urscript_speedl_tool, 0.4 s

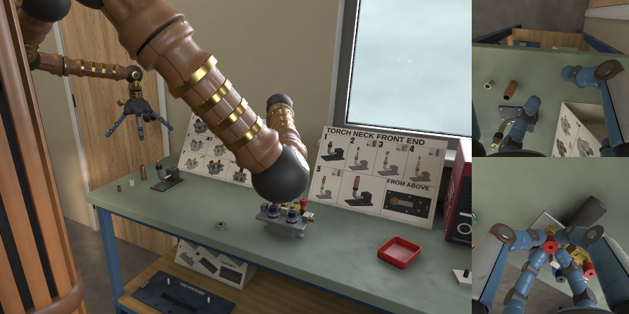R 130 485 967, 0 100 0, 82 0 -57, 24, tips 0 -22 178, 21 0 178, 0 22 179, -21 0 178. L -459 438 1476, 0 100 0, -33 0 94, 50, tips 0 35 179, 146 0 157, 0 -35 179, -146 0 158. Base. Camera 606, 0 35 94, 100 1 0

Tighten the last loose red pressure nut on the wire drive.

speedl(in_tool([0.002, 0.001, 0.000, -0.01, 0.00, -1.96]), a=5) # right
rq_move(218) # right
set_thumb([0.000, 0.000, 0.000]) # right
set_index([0.000, 0.000, 0.000]) # right
set_middle([0.000, 0.003, 0.000]) # right
set_ring([-0.002, 0.000, 0.001]) # right
speedl(in_tool([0.000, 0.000, 0.000, 0.00, 0.00, 0.00]), a=5) # left
rq_move(190) # left
set_thumb([0.000, 0.000, 0.000]) # left
set_index([0.000, 0.000, 0.000]) # left
set_middle([0.000, 0.000, 0.000]) # left
set_ring([0.000, 0.000, 0.000]) # left
set_base([0.000, 0.000, 0.000])
